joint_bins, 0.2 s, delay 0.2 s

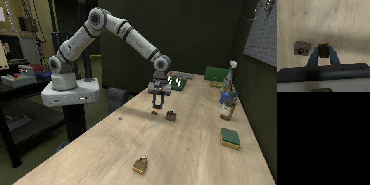R joints -51 47 78 0 56 81, 467 497 74, 0 0 -100, -50 -87 0, 27. Torso joints 537. Camera 1048 188 409, -88 30 -38, 31 95 5

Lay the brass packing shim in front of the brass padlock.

139 124 136 128 123 125 46 128
